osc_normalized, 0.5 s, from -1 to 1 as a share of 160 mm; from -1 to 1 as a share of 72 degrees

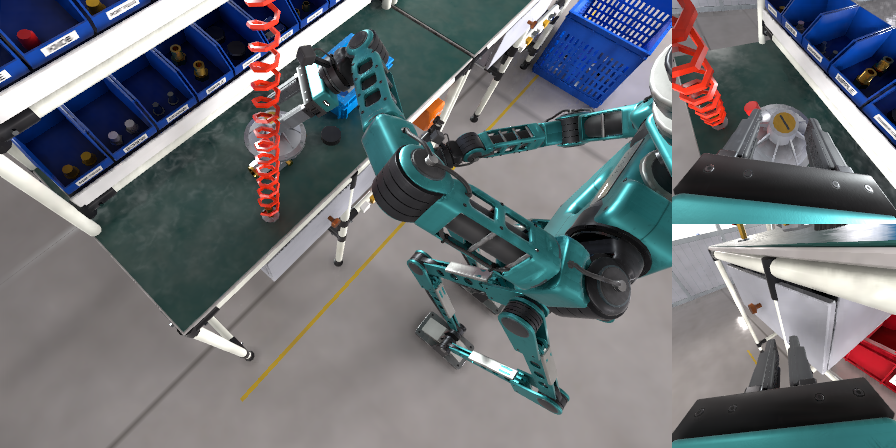R 452 77 88, 50 80 -32, 85 -53 0, 17. L 655 269 343, 49 66 -57, 80 -60 -1, 59. Camera 244 586 944, 24 -32 -91, -74 -67 4

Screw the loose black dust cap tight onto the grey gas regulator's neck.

[-0.102, -0.145, 0.592, -0.043, 0.025, 0.007, -0.32, 0.023, 0.049, -0.074, 0.000, 0.000, -0.022, 0.80]
